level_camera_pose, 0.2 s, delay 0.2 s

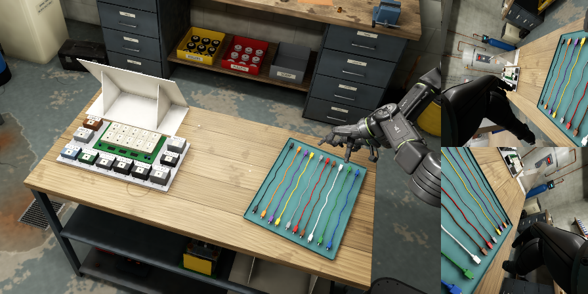R 528 1069 984, 18 93 33, -88 0 48, 18, tips 13 18 105, 13 60 105, 5 36 62, -8 34 55, -18 32 50. L 394 899 810, -33 88 -33, 71 0 -70, 61, tips 13 11 103, 13 -89 104, 5 -36 63, -8 -33 56, -18 -33 50. Base. Camera 1214, 3 74 67, 100 -5 0
R632767496518593533412500548018t500500500i500500500m500500500r500500500l500500500 L598725452467588467571500430061t500500500i500500500m500500500r500500500l500500500 B500500500

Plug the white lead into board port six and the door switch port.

R632770496519592535412500548000t501513497i501489497m500500499r500500499l501501500 L598730449468588466573500432042t500486501i500514501
